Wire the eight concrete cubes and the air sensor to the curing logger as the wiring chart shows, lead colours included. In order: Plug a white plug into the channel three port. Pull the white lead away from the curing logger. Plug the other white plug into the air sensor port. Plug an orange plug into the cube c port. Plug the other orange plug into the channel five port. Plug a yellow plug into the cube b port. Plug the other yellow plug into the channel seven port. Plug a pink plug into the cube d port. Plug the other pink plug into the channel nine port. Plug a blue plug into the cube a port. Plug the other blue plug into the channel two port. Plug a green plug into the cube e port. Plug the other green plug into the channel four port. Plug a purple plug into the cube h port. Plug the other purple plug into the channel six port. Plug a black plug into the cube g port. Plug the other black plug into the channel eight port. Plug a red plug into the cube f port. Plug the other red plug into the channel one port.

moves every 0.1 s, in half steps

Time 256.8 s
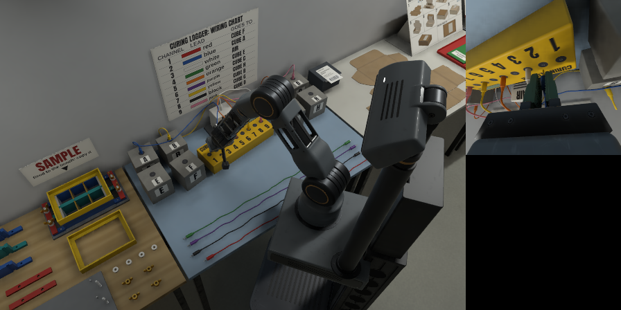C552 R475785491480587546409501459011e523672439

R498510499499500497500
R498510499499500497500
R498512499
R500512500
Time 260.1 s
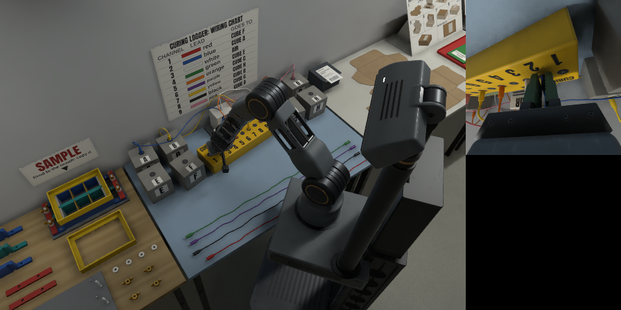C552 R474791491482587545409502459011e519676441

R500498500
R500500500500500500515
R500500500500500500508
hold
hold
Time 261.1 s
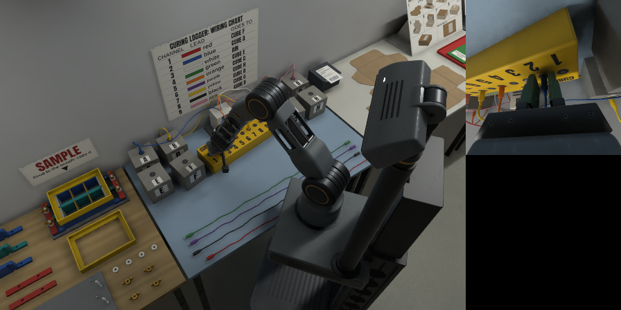C552 R474791491481587545409502459019e519676441

R501496498
R503488495
R504478491
R508466484
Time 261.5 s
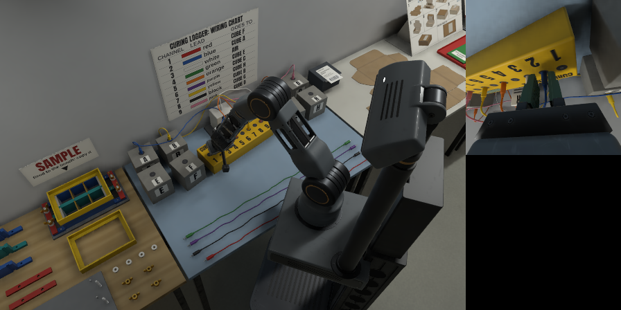C552 R475788490481587545409502459019e521674440

R510460474
R518454462501500498500
R525452454502500496500
R538456460503496493500
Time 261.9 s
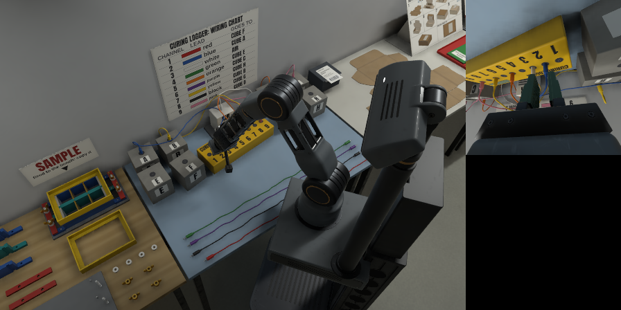C552 R479778481483587546409504459019e527666432

R547464475505494489500
R557476504508490484500
R566484528510488478500
R572492544513486473500
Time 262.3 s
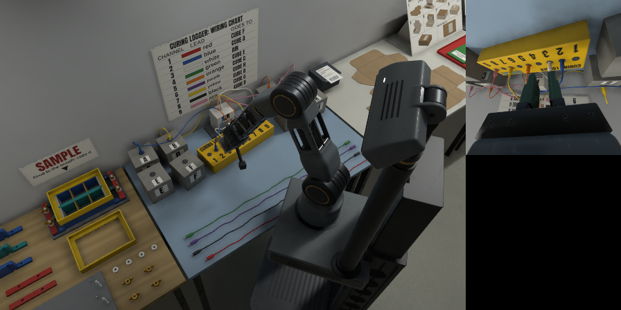C552 R492773483490586550414518452019e535661428

R574496549512486470500
R576496550511484467500
R577494548511484467500
R576496546508484468500
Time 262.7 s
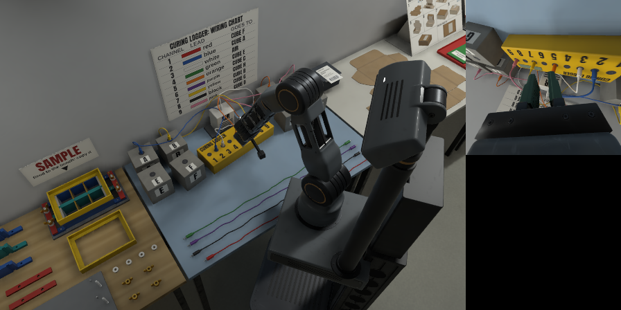C552 R508772493503583556427540445019e539661431

R573498542508486468500
R576498541506486468500
R577498538504486467500
R577498533502486466500
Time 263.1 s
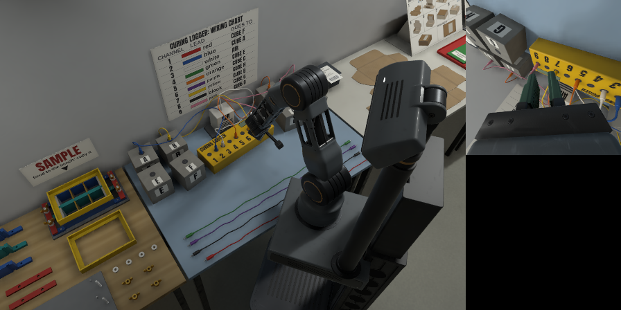C552 R524772501516579560445557439019e543661435

R576500531501486465500
R574500530498486466500
R576500526498486466500
R575500523498488466500
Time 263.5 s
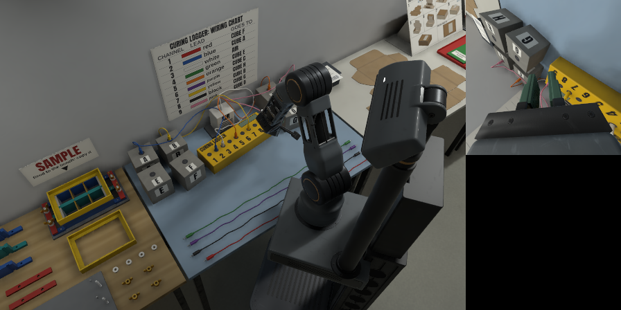C552 R540772507528574561467567434019e546662439

R574502521496488465500
R574504521493488466500
R576504517493488468500
R575504514491488467500
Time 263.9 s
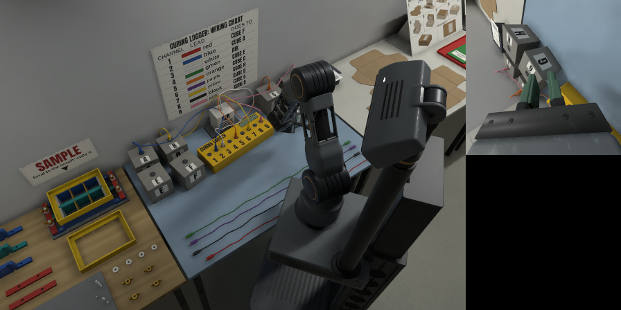C552 R556773511540569560490569428019e550663443

R574506512489488466500
R574506512488488468500
R573506509488488468500
R572506507486488467500
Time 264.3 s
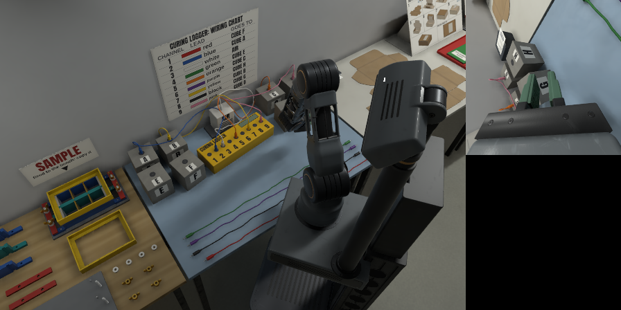C552 R572774513550564558512562422019e554665448

R570508506486490469500
R572510507485490471500
R571512504483490470500
R569514499481490469500
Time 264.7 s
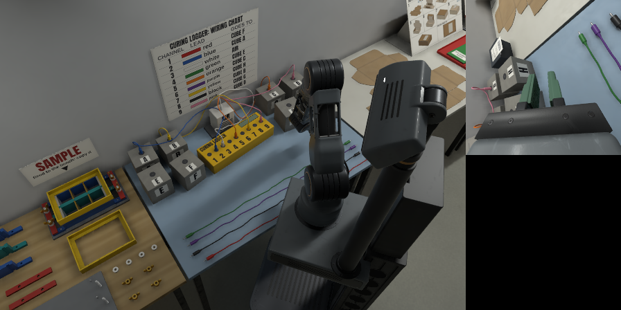C552 R587776514559559555530547417019e559668454

R568514496480490471500
R569514494479490473500
R569516494479490473500
R565520492479490473500
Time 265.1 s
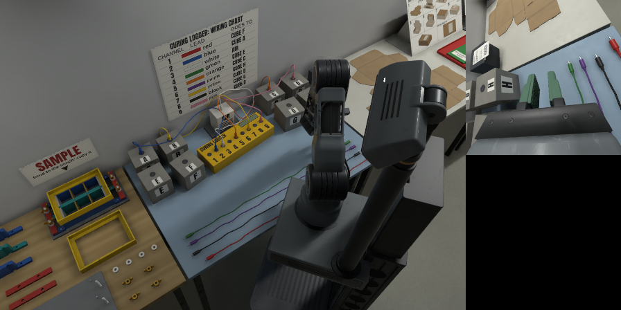C552 R602780513567554551544526414019e566672459

R564522490479490475500
R560526488478490477500
R555530490479492479500
R541538492485494484500
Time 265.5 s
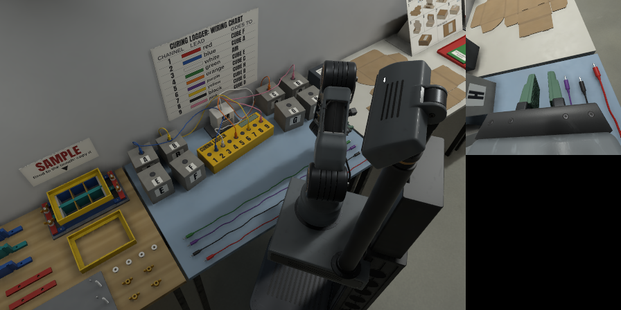C552 R614786511572551547553505415019e573678464

R529546494492496490500
R514550498496498494500
R505552498
R500544500498500499500
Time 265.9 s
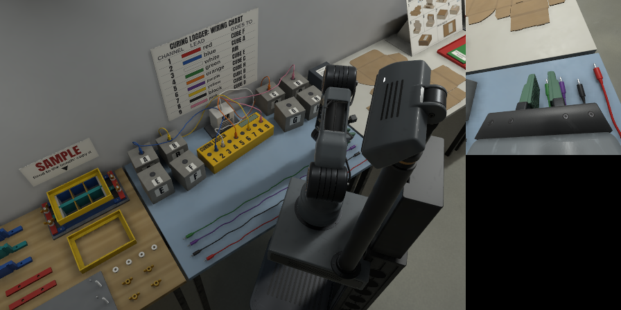C552 R617796510573550547554500416019e577687471

R501534498
R500518500
R498510499
hold
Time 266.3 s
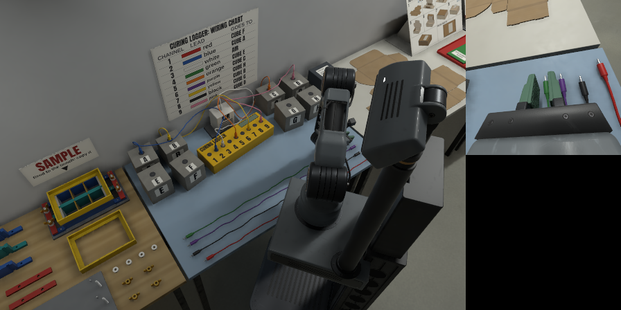C552 R617800510573550547554500416019e577691473

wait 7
R500502500
R500504500
R499510497
R499514497
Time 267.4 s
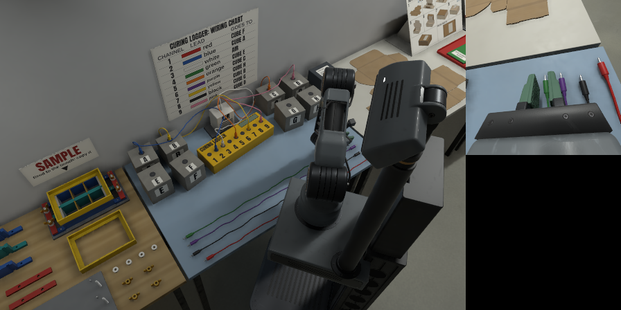C552 R617801510573550547554500416019e577692474

R498516499
R499516502
R498514499
R498510499
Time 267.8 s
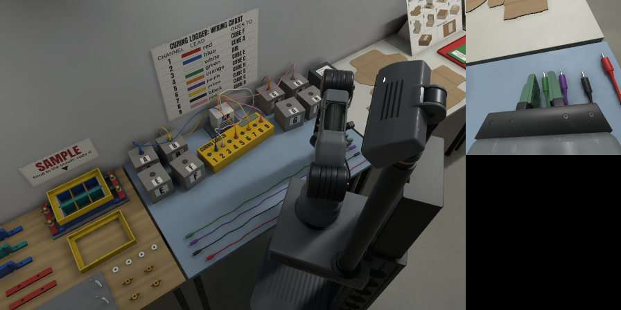C552 R616804510573550547554500416019e578695476

R500506500
hold
hold
R501500498500500500481
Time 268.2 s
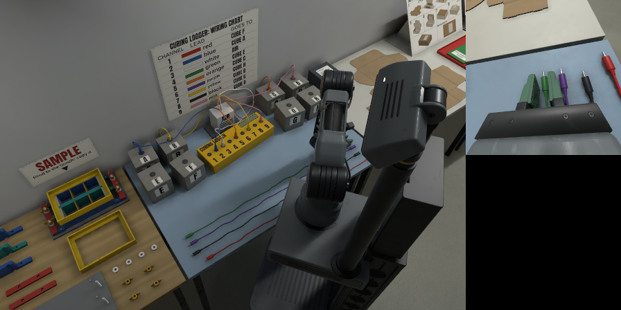C552 R616805510573550547554500416019e578696476

hold
R500500500
hold
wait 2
R500498500
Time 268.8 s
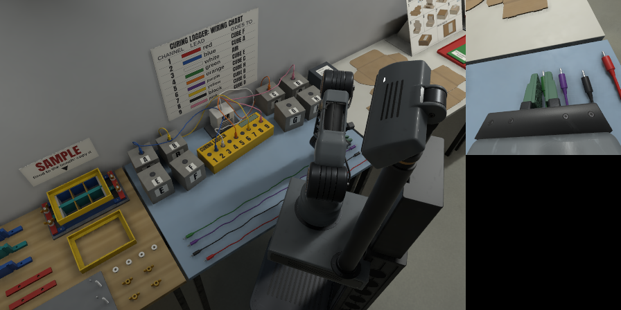C552 R616805510573550547554500416010e578696476

R501494498
R502482496
R503470495
R503454493
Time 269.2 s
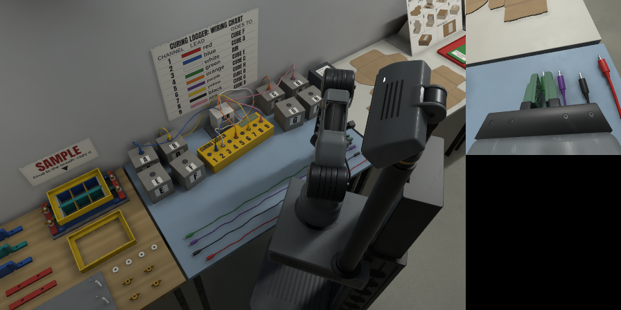C552 R617802509573550547554500416010e578693474

R502442492
R491430496503504499500
R481424502503506497500
R468420507504508500500
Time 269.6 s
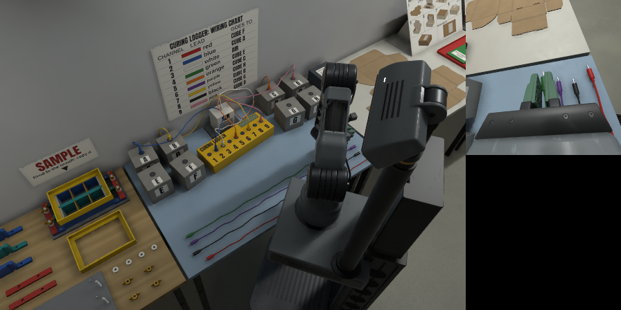C552 R615788508574549546552501415010e574681466

R456420509507510503500
R447422506510514507500
R441428504512516512500
R439436498514518517500
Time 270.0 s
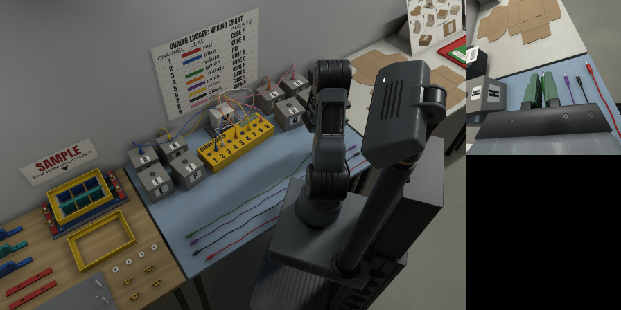C552 R604772510576550542544509411010e565669455

R437444493516518523500
R439454490518518524500
R440462488517518525500
R440468488514516526500
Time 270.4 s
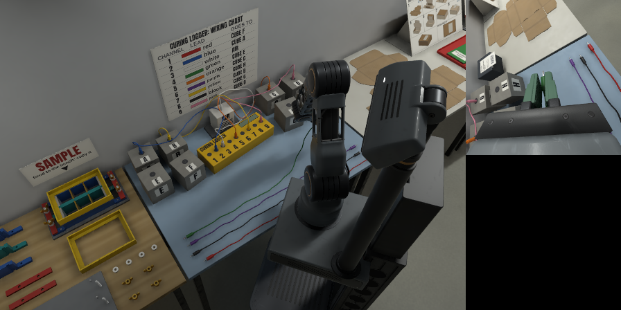C552 R591761508572557539529526408010e560661443

R440470486515516529500
R443474485515516529500
R444478483513516528500
R444480483513516530500
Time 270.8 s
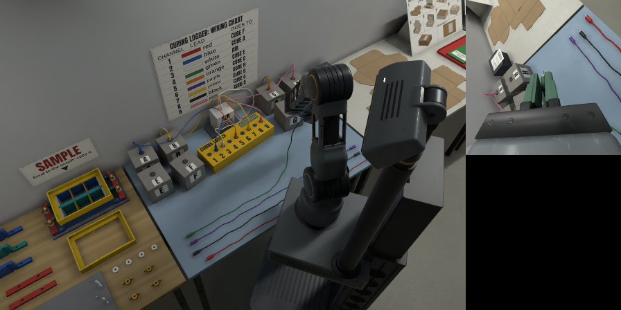C552 R579755504564567539512541409010e558657432

R444482483513516530500
R444482483513516530500
R443482485512514532500
R444482483510514531500
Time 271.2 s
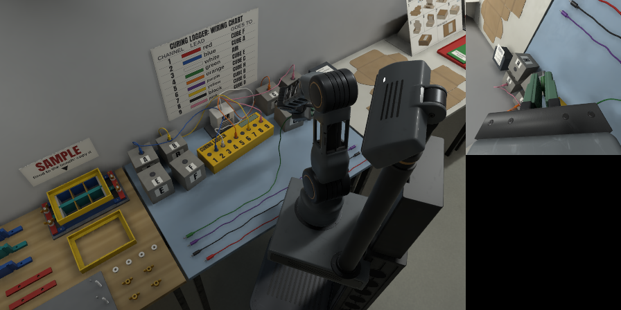C552 R567751501552576539492550414010e559655423

R445484481510514531500
R445484481510514531500
R442484482509516533500
R442482482507516534500
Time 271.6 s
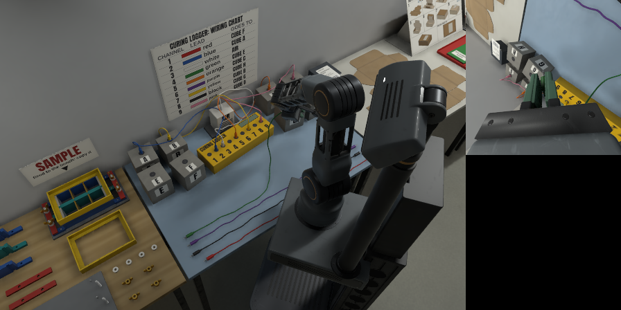C552 R555748497539583540472552419010e560653415

R442482482507514534500
R443482480506514531500
R443482480506514531500
R445480481505514533500
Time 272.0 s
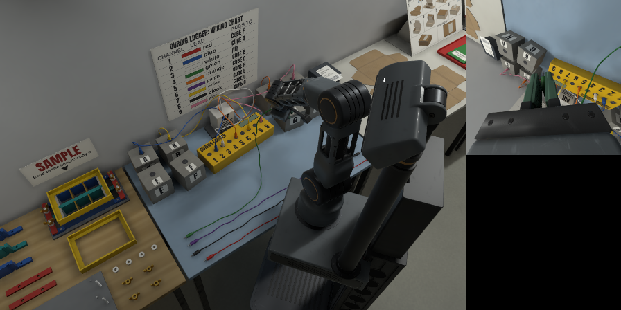C552 R542744493523588541452547426010e563653409

R445480481504514535500
R446478478502514534500
R445478477500514533500
R447476476500514533500
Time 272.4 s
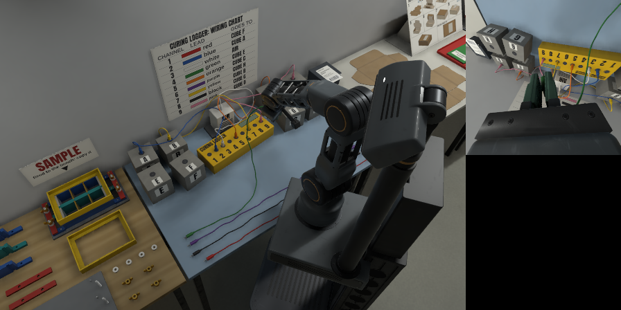C552 R531739488505591542435535432010e566653403

R449474477500514533500
R449472477498514532500
R448472474498512532500
R446474473497512531500
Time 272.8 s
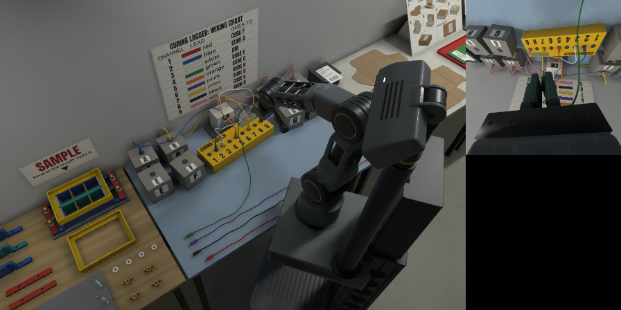C552 R520733483488590542422518440010e570653399

R445478471497512531500
R439482470497508525500
R432488467498506519500
R424496463499502511500
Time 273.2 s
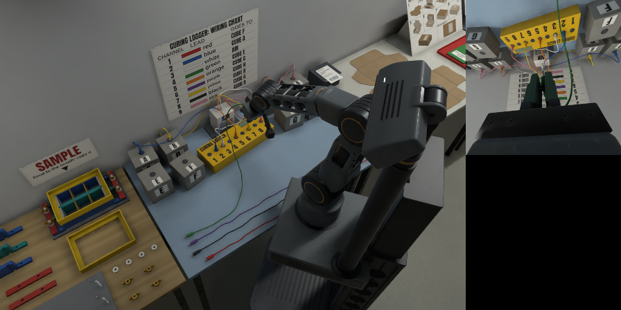C552 R507729477475587542416502445010e572654398

R417502460499500506500
R414506458499498502500
R412508457499496502500
R410510457
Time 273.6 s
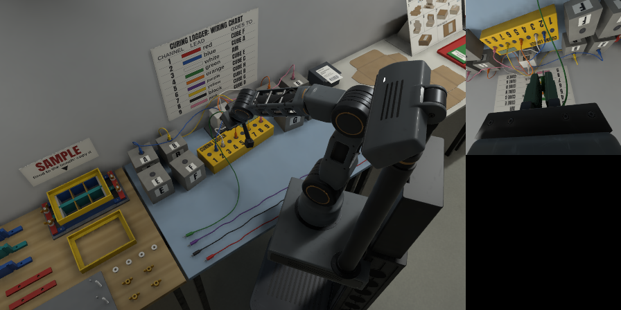C552 R489730468472587542417500444010e568653404

R410510457500496500500
R407512457
R407514457500496500500
R407520464
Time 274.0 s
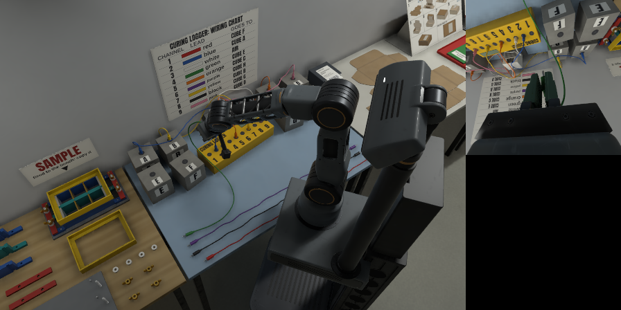C552 R470732459472587541418500443010e556653410

R406524470
R407528477500498500500
R409530482
R408534484
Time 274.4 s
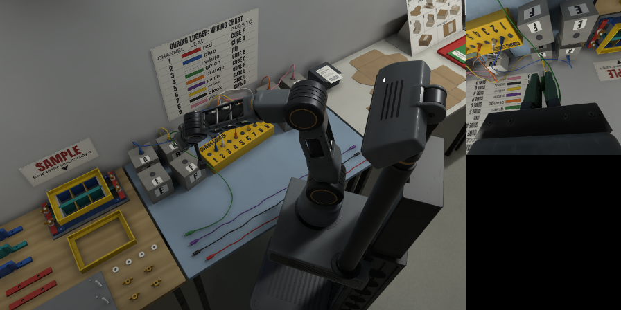C552 R451738454471587540419500442010e539657414

R407538486
R409538487
R413540489
R421548495
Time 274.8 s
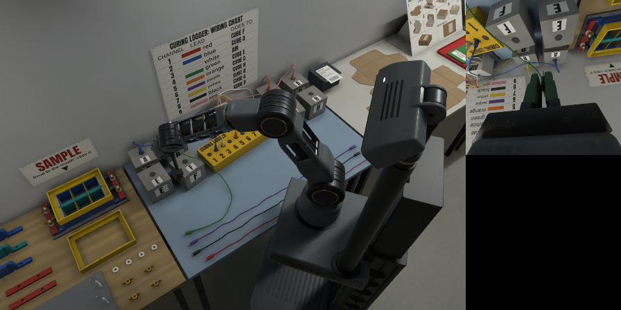C552 R432745451471587540419500442010e521666416

R429556501
R442568511
R454578519
R466578522
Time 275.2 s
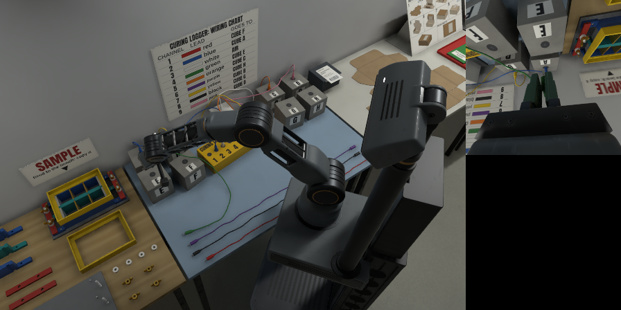C552 R419759452471587540419500442010e508677418

R476572520
R485560513
R492548507
R497534503
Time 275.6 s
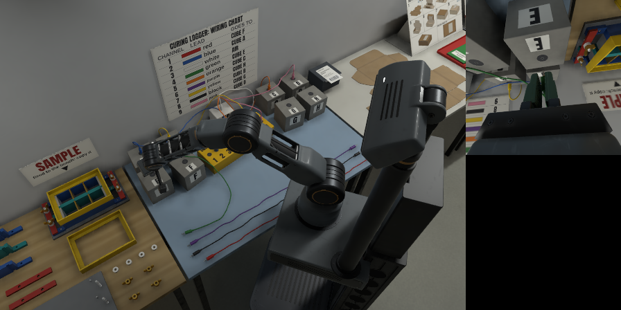C552 R415772454471587540419500442010e501685420

R499524502
R502514501
R502508501
R500502500
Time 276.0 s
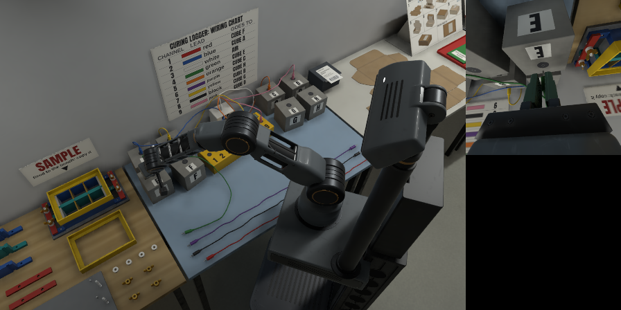C552 R415775455471587541419500442010e500687420

hold
hold
hold
hold
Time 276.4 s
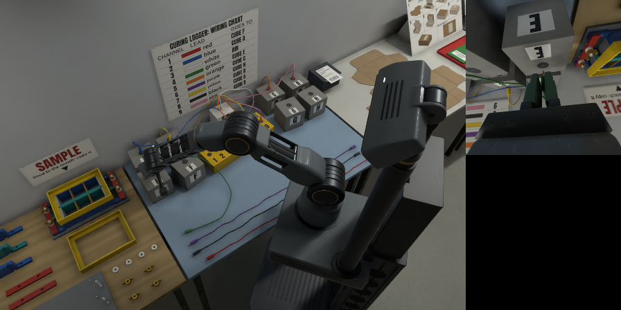C552 R415775455471587541419500442010e500687420

hold
hold
hold
hold
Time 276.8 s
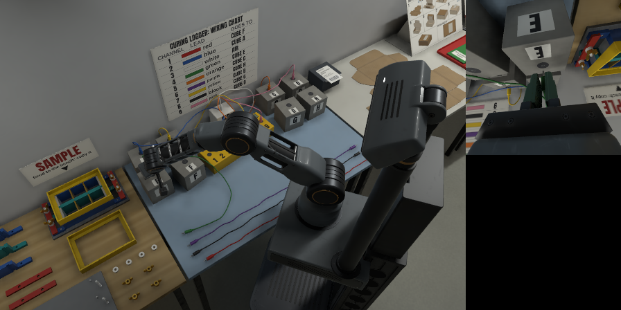C552 R415775455471587541419500442010e500687420

hold
hold
R500502500
R499506502
R497510501
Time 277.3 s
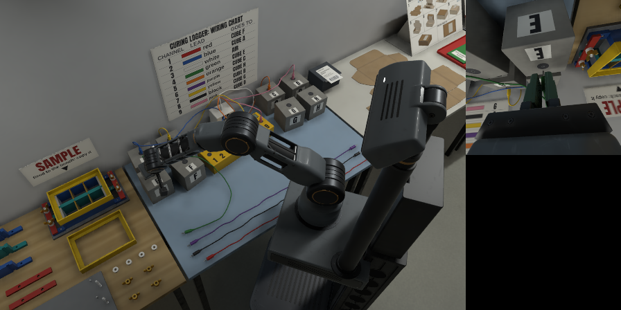C552 R415776455471587541419500442010e500688420

R497512501502500501500
R497512501
R500510500
R500510500
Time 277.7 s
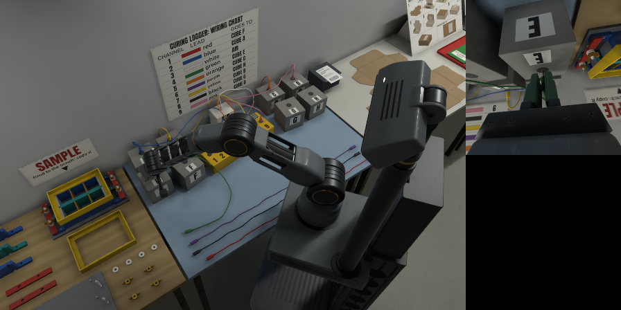C552 R414778455471586541419500442010e499689420

R500510500
R500508500
R500508500
R499506497
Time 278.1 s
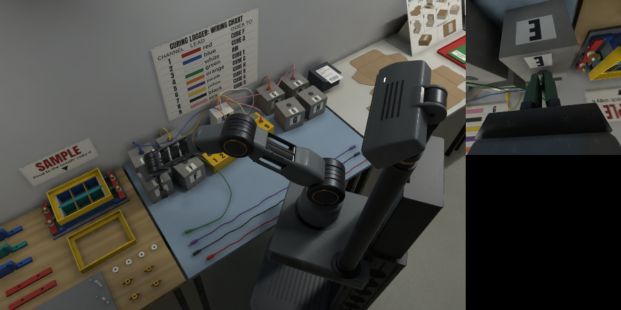C552 R415780455471586542419500442010e498690420

hold
hold
R500504500
R500506500
